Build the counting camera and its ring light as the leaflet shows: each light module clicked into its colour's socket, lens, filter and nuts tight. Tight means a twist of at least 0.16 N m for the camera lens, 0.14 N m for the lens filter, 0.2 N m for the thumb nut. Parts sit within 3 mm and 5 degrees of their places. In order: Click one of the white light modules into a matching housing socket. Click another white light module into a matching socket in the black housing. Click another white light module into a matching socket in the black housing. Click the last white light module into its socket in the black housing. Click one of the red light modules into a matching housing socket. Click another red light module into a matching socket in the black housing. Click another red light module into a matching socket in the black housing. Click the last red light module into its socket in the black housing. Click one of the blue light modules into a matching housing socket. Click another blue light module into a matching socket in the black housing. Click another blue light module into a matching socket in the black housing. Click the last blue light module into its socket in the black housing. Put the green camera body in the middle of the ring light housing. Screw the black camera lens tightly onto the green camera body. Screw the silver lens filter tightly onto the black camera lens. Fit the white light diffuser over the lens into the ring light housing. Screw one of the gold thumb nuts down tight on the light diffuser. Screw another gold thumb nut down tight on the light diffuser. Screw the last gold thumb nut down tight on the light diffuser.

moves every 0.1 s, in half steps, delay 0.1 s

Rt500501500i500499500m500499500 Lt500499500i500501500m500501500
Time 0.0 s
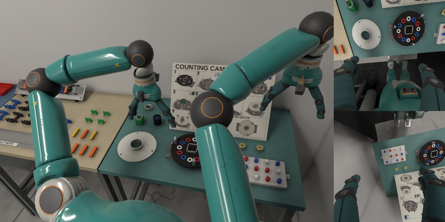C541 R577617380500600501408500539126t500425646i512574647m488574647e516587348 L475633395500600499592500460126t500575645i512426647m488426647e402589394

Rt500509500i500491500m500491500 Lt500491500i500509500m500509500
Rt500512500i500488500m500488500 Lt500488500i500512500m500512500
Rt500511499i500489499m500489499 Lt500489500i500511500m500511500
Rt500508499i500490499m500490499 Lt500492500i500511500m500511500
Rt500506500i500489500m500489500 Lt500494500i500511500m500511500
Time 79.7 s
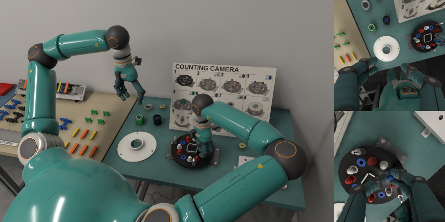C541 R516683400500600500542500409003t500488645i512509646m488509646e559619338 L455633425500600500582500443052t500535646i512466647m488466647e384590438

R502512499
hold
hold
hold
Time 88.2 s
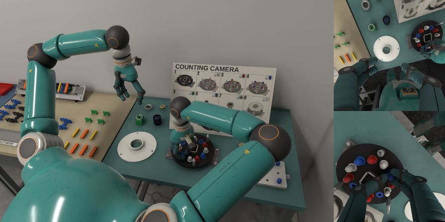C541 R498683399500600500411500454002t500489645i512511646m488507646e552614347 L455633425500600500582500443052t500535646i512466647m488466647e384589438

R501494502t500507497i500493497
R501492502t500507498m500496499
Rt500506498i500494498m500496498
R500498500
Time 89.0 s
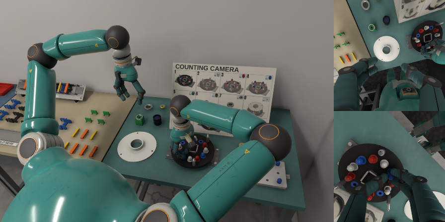C541 R499682400500600500411500454003t500489645i512511646m488508646e552614347 L455633425500600500582500443052t500535646i512466647m488466647e384589438

R499504498t500511495
R499508498
R500510500i500489496
R500510500
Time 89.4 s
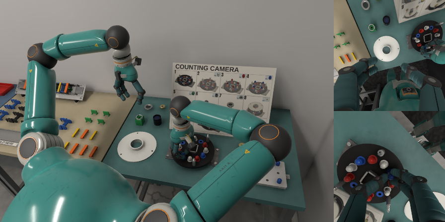C541 R498683399500600500411500454002t500490645i512511646m488508646e552614347 L455632425500600500582500443052t500535646i512466647m488466647e384589438

R500510500
hold
hold
R500516500t500512495i500488495m500492497
R500522500t500516492i500485493m500488495
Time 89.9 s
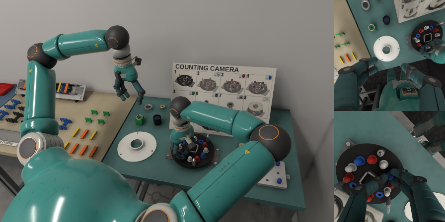C541 R498683399500600500411500454002t500490645i512511646m488508646e552615347 L455633425500600500582500443052t500535646i512466647m488466647e384589438

R499526498t500517492i500485493
R500526500i500484493
Rm500492496
Ri500486495m500489495
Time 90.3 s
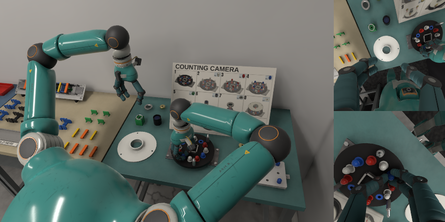C541 R499685399500600501411500454000t500491644i512511645m488505645e552616348 L455632425500600500582500443052t500535646i512466647m488466647e384589438

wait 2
R500510500t500513494i500488496m500493496
R500502500t500511495i500490497m500495497
R499498498t500509496i500492497m500496498
R497496499t500508497i500492497m500497498
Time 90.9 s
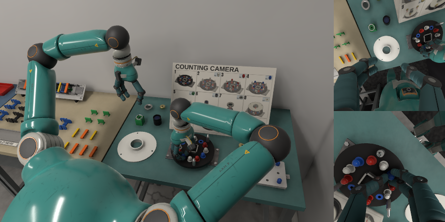C541 R499685399500600500411500454001t500490644i512511646m488505645e552616348 L455633425500600499582500443052t500535646i512466647m488466647e384589438

Rt500507498i500493498m500497499
Rt500506498
Ri500493498m500498499
R500498500
Rt500504498i500495498
Rt500501499i500498499m500499499
Rt500499500i500501500m500501500
Rt500498500i500502500m500502500
R500496500500498500500t500497500i500503500m500504500
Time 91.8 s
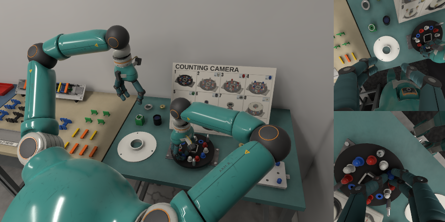C541 R499685399500600500411500454003t500489645i512513647m488506646e552615348 L455633425500600500582500443052t500535646i512466647m488466647e384589438

R500484500500482500500t500496500i500504500m500505500
R500474500500468500500t500498500
R501472502500462500500t500499500m500504500e494484499
R501476502500464500500t500499501i500499500m500505501
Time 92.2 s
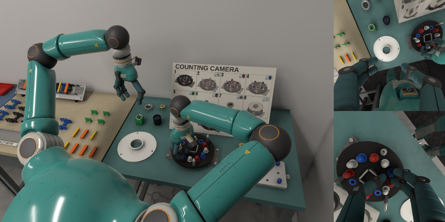C541 R498681400500600500420500440011t500485645i512517647m488510646e552613347 L455633425500600500582500443052t500535646i512466647m488466647e384589438

R501484502500478500500
Rm500503501
Rt500499500m500502500
R500500500
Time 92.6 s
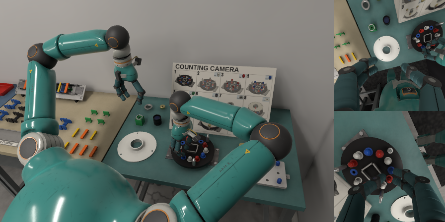C541 R499678400500600500429500430014t500484646i512516647m488515646e552612347 L455633425500600500582500443052t500535646i512466647m488466647e384590438

Rt500505500i500496500m500496500
Ri500495500
Rt500505500i500495500m500495500
Rt500506500i500494500m500495500
Rt500505500i500494500m500495500
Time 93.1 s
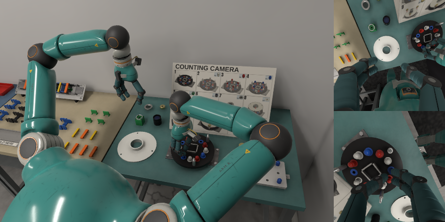C541 R499678400500600500428500430003t500490646i512510647m488510647e552612347 L455633425500600500582500443052t500535646i512466647m488466647e384590438

Rt500505500i500494500m500495500
Rt500503499i500498499m500498499
Rt500509496i500493497m500493497
Rt500516491i500488494m500488494
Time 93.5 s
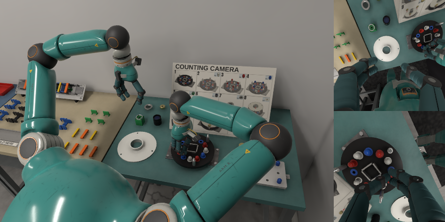C541 R499678400500600500428500430000t500495645i512505646m488505646e552612347 L455633425500600500582500443052t500535646i512466647m488466647e384590438

Rt500516491i500487494m500487494
Rt500508496i500493497m500493497
R500502500t500501500i500499500m500499500
R500510500t500499500i500501500m500501500
R501518497
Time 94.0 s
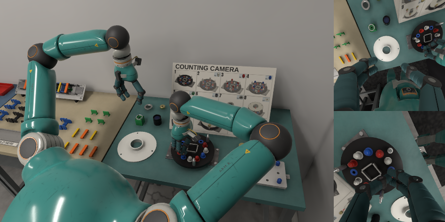C541 R499679400500600500428500430000t500496645i512504646m488504646e552613347 L455633425500600500582500443052t500535646i512466647m488466647e384590438

R501518497
R500516500i500499500m500499500
R500520500
R500524500t500502500i500498500
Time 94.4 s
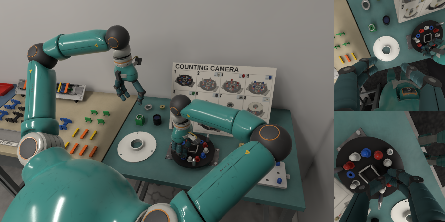C541 R499682400500600500428500430000t500496644i512504646m488505646e552615347 L455632425500600500582500443052t500535646i512466647m488466647e384589438

R500522500t500504499i500497499m500497499
R500520500
R500510500497498499500
R500500500
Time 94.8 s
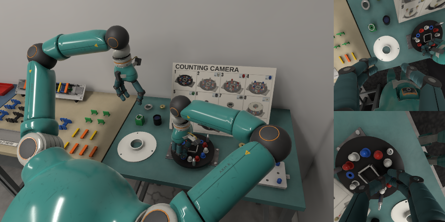C541 R499682400500600500429500430000t500496644i512504645m488504646e552615347 L455633425500600500582500443052t500535646i512466647m488466647e384590438

R500488500
R499478498
R500468500t500504498
R500466500t500505498i500496499m500497499
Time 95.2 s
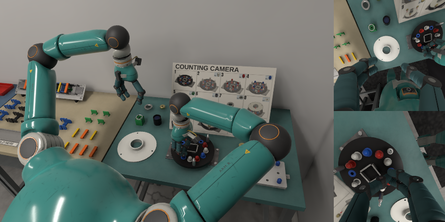C541 R499678400500600500429500430000t500496645i512504646m488504646e552613347 L455632425500600500582500443052t500535646i512466647m488466647e384590438

R500476500t500506497m500496498
Rt500506497i500495498m500495498
Rt500507497i500494498
Rt500505498i500496499m500497499
R500498500t500501500i500499500m500499500
R507484500t500498500i500502500m500502500
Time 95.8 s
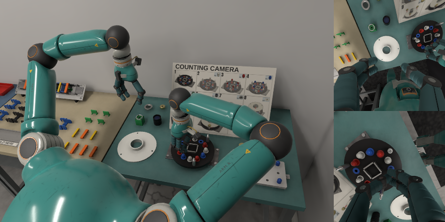C541 R499675400500600500429500430000t500497645i512504646m488504646e551612346 L455633425500600500582500443052t500535646i512466647m488466647e384590438

R518472498500496500500t500491500i500508500m500508500
R552482493500482500500t500487500i500512500m500512500
R589498487500466500500t500488501
R615508485500454500500e538516429
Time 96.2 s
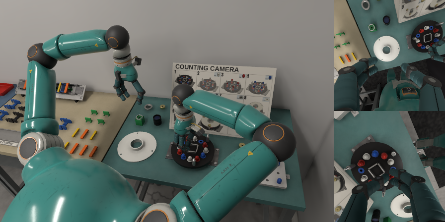C541 R506671399500600500436500423009t500487645i512512646m488513646e556612339 L455633425500600499582500443052t500535646i512466647m488466647e384590438

R623510482500446500500i500503500e534514427
R623512482500442500500
R624510484500440500500
R626512483499440498500
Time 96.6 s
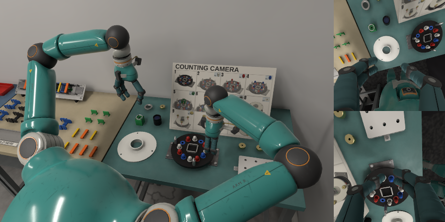C541 R532673395499600500470500405017t500482646i512516646m488516646e562616324 L455632425500600500582500443052t500535646i512466647m488466647e384589438

R625510481501442497500
R623510482501442497500
R623512482499440498500
R621518483499440498500
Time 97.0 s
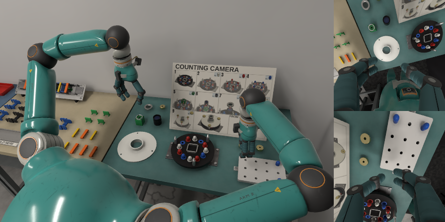C541 R559676392500600500513500401017t500482646i512517646m488517646e565620317 L455633425500600500582500443052t500535646i512466647m488466647e384589438

R615526485500444500500e503512493
R589536487500456500500
R559542492501470497500
R531542497501484497500
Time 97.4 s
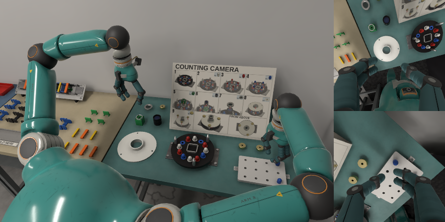C541 R581682389499600500547500412017t500482646i512517646m488517646e565623316 L455633425500600500582500443052t500535646i512466647m488466647e384590438

R513536499
R504522500
R500508500
hold
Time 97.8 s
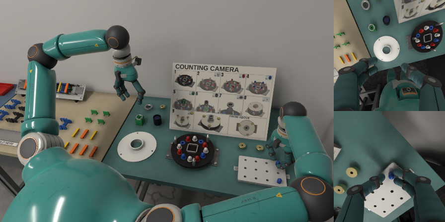C541 R584688389500600500551500414017t500482646i512517646m488517646e566625316 L455633425500600500582500443052t500535646i512466647m488466647e384590438

hold
Rt500505500i500496501m500497501
Rm500496501
R502500499t500506500i500495500m500495500
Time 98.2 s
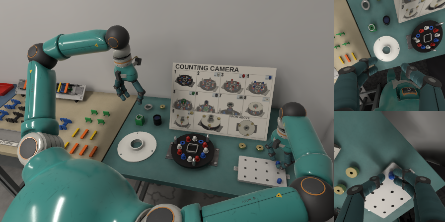C541 R584688389500600500551500414014t500484646i512515647m488516647e566625316 L455633425500600500582500443052t500535646i512466647m488466647e384590438

Rt500506500i500493500m500494500
R500502500t500505500m500494500
Rt500502499i500498499m500498499
Rt500505497i500496497m500496497
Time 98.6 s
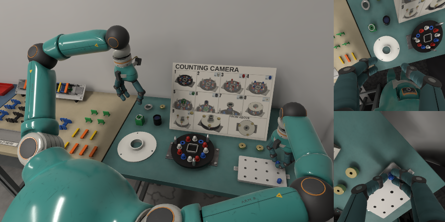C541 R584688389500600500551500414005t500489646i512511648m488511648e566625316 L455633425500600500582500443052t500535646i512466647m488466647e384590438

Rt500507496i500494497m500495497
hold
hold
Rt500506498
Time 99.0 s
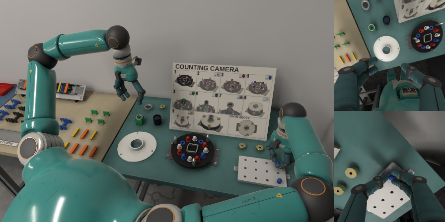C541 R584689389500600500551500414004t500490645i512511647m488511646e566625316 L455633425500600500582500443052t500535646i512466647m488466647e384590438

hold
R500496500
R500484500
R495468503500498500500
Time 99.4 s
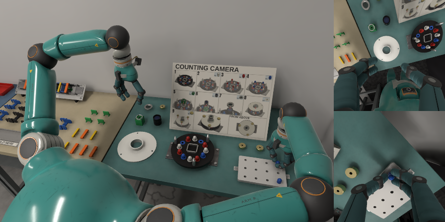C541 R584688389500600500551500414004t500489645i512511647m488511646e566625316 L455633425500600500582500443052t500535646i512466647m488466647e384590438

R472456512500484500500
R447450524500464500500
R421458535500436500500
R404468543498412501500
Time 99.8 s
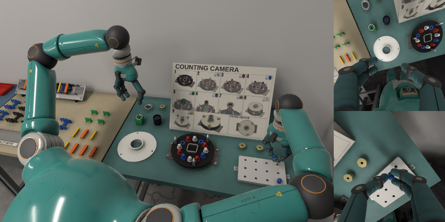C541 R576679392500600500566500425004t500489645i512511647m488511646e565622318 L455633425500600500582500443052t500535646i512466647m488466647e384590438

R396474546498402501500e489486542
R396472546500402500500
R396472546500402500500
R396474546498400501500
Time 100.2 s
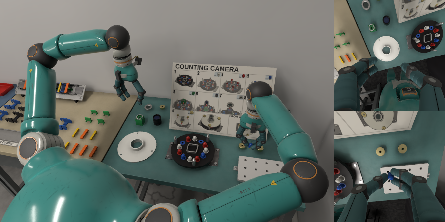C541 R554672402501600500599499487004t500489645i512511647m488511646e562620329 L455633425500600500582500443052t500535646i512466647m488466647e384589438

R398474545499400503500
R398474545499402503500
R398484545500402500500e465490569
R400502544500402500500
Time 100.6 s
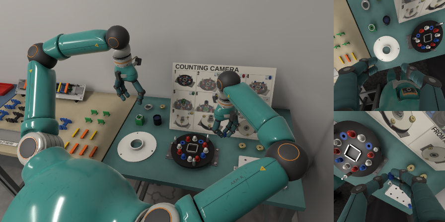C541 R532667411500600500582500557004t500489645i512511647m488511646e556618343 L455633425500600500582500443052t500535646i512466647m488466647e384589438

R421538535501410502500
R445568525501424502500
R472570512500452500500
R490552504500480500500
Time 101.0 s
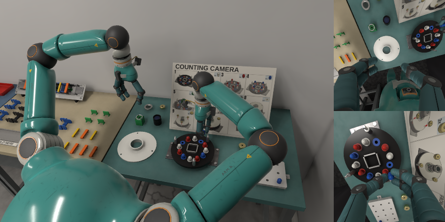C541 R517676418500600500534500594004t500489645i512511647m488511646e552625351 L455633425500600500582500443052t500535646i512466647m488466647e384589438

R500526500
R500508500
R500500500
hold
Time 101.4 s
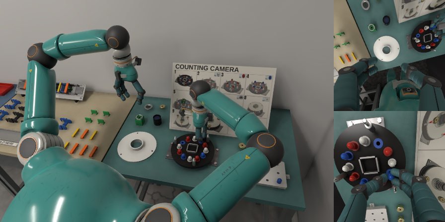C541 R516681418500600500530500595004t500489645i512511647m488511646e552626352 L455633425500600500582500443052t500535646i512466647m488466647e384589438

Rt500508497i500493497m500493498
R501504497t500514494i500488495m500489496
R502508496t500518491i500484493m500485494
R502512496
R500514500t500518491
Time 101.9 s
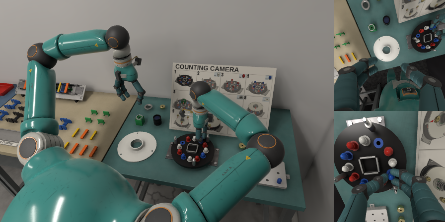C541 R517682417500600500530500595002t500491645i512510646m488510646e552627351 L455633425500600500582500443052t500535646i512466647m488466647e384589438

R500518500
R500522500
R502526499
R502528499
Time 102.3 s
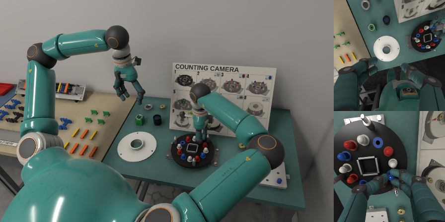C541 R516684417500600501530499595001t500491645i512509646m488510646e553628351 L455632425500600500582500443052t500535646i512466647m488466647e384589438

R502524499
hold
hold
R500512500t500514493i500488495m500489495
R500506500t500512494i500490496m500490496
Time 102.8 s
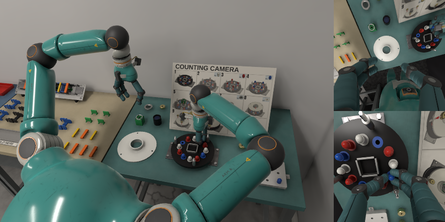C541 R516685417500600501530499595001t500491645i512509646m488510646e553628351 L455633425500600500582500443052t500535646i512466647m488466647e384589438

R500500500t500510496i500492497m500492497
R500498500t500509496i500493497m500493497
R500498500t500508497m500493498
Ri500494498m500494498
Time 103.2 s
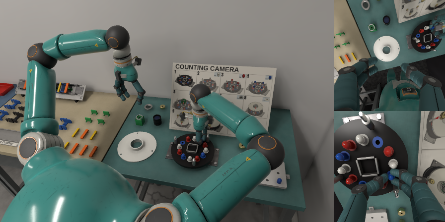C541 R516685417500600500530500595003t500490645i512510647m488511647e553628351 L455632425500600500582500443052t500535646i512466647m488466647e384589438

Rt500507497
hold
Rt500505498i500495498m500496498
Rt500502499i500498499m500498499
Rt500499500i500501500m500501500
Rt500498500i500502500m500502500
R500496500t500497500i500503500m500503500
R500480500t500497500i500503500m500503500
R503460498500502500500i500503500m500503500
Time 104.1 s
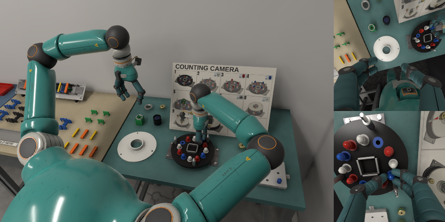C541 R516683417500600500530500595010t500487645i512514647m488514647e552627351 L455633425500600499582500443052t500535646i512466647m488466647e384589438

R514438489500514500500t500498500m500501500
R530428476500530500500i500501500
R560454456500544500500m500499500e528468443 Le502500499
R584494434500554500500
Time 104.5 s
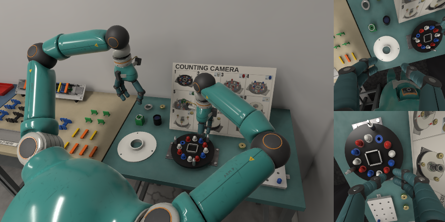C541 R523671412500600500548500588013t500485645i512515647m488515647e555621344 L455633425500600499582500443052t500535646i512466647m488466647e384589438

R598516423498560501500
R599520424498562501500
R597522425500562500500
R596522424500560500500
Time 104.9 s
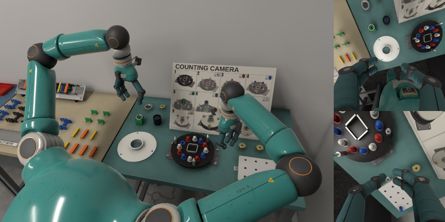C541 R544675396500600500582500557013t500485645i512515647m488515647e564622323 L455633425500600499582500443052t500535646i512466647m488466647e384589438

R598522423499560498500e513494407
R599522424499562498500
R597522425500560500500
R593524426500556500500
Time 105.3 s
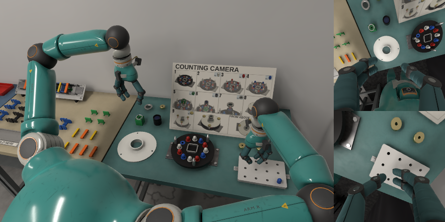C541 R566679380500600500599500516013t500485645i512515647m488515647e566621305 L455633425500600499582500443052t500535646i512466647m488466647e384589438

R575526439499540498500
R553530457499520498500
R532534475500508500500
R516532488500502500500
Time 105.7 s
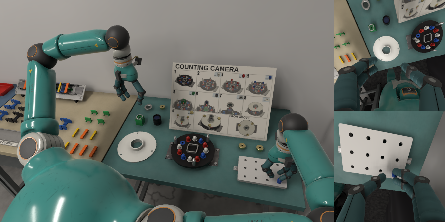C541 R578685370500600500600500496013t500485645i512515647m488514646e565622296 L455632425500600500582500443052t500535646i512466647m488466647e384589438

R505522497
hold
hold
R500500500
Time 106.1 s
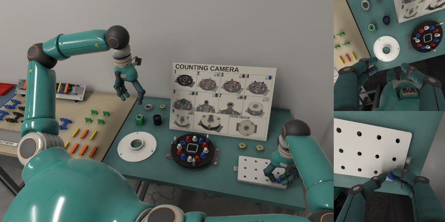C541 R579688370500600500600500496013t500485645i512515647m488514647e566623296 L455633425500600500582500443052t500535646i512466647m488466647e384589438

hold
Rt500504500i500495500m500495500
Rt500505500i500494500
Rt500505500i500494500m500494500
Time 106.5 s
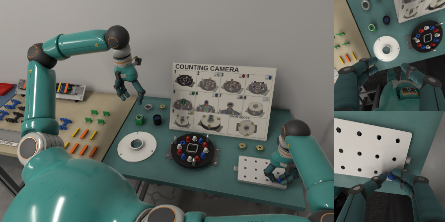C541 R579688370500600500600500496008t500487646i512512647m488512647e566623296 L455633425500600500582500443052t500535646i512466647m488466647e384589438

R500502500t500501499i500498499m500498499
Rt500504498i500496498m500496498
Rt500507497i500495497m500495497
R500498500
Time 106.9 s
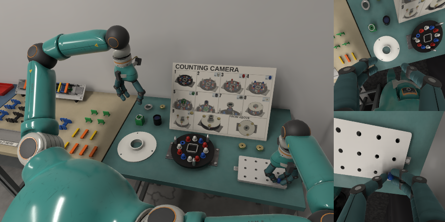C541 R579689370500600500600500496005t500488645i512511647m488510646e566623296 L455633425500600500582500443052t500535646i512466647m488466647e384589438

R500484500i500495498
R498466501
R488444507500504500500
R473432517500508500500
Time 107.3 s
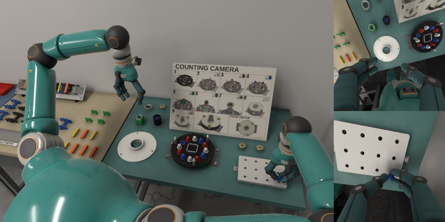C541 R578682370500600500600500495005t500489645i512511646m488510646e565622296 L455633425500600500582500443052t500535646i512466647m488466647e384589438

R441442537500516500500e498478532
R412464555500524500500
R398484566500528500500
R393496567498528501500
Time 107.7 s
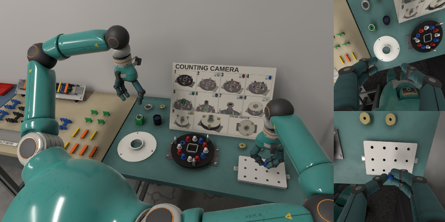C541 R561673380501600500598500479005t500489645i512511646m488510646e565619305 L455633425500600500582500443052t500535646i512466647m488466647e384589438

R393500567500528500500
R393500567501528502500
R393500567501530502500e482492589
R393500567501530502500
